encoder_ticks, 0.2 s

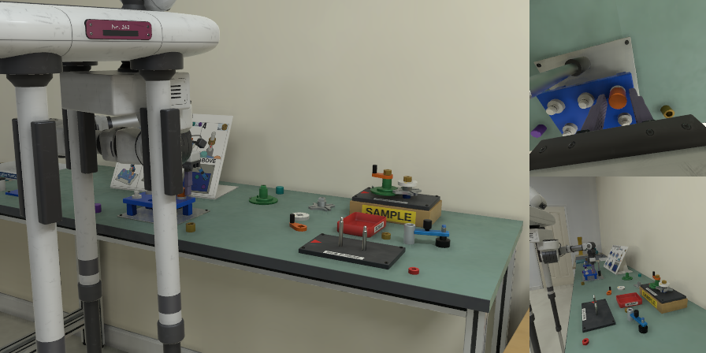R joints -111 89 83 134 86 96 143, 487 237 81, 0 0 -100, 22 -97 0, 39. Torso joints 640. Base. Camera -621 -1086 500, 73 65 -21, 67 -75 1
788,3056,2995,3578,3031,3138,3678,39,640,0,0,2048

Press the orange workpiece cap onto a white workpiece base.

788,3056,2996,3578,3031,3137,3678,46,640,0,0,2048
